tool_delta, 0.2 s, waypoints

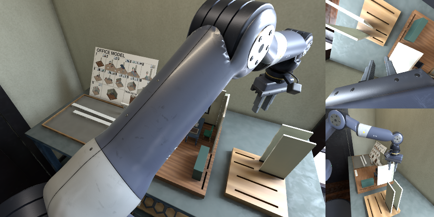R 349 389 465, 0 100 0, -95 0 -31, 30. Base. Camera 660, 1 65 76, 100 -1 0

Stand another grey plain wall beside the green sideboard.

R519487501500500482500 B500500500
